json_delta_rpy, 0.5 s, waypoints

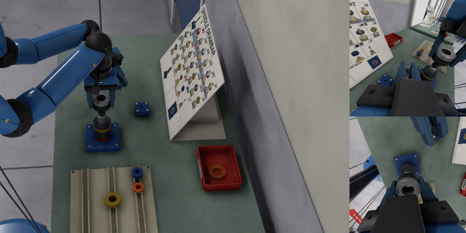R 451 160 1033, 0 0 -100, 100 1 0, 56. L 518 260 1019, 43 -83 -34, -89 -46 0, 14. Base. Camera 451 -1014 2175, 14 69 -71, 99 -13 6

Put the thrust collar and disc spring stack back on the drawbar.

{"right": {"position": {"x": -0.1, "y": 0.5, "z": -23.1}, "rotation": {"roll": 0.1, "pitch": 0.0, "yaw": 0.0}, "grip": 0.49}, "left": {"position": {"x": -0.2, "y": -0.3, "z": 0.3}, "grip": 0.00}, "base": {"forward": 0.0, "left": 0.1, "turn_left": 0.0}}
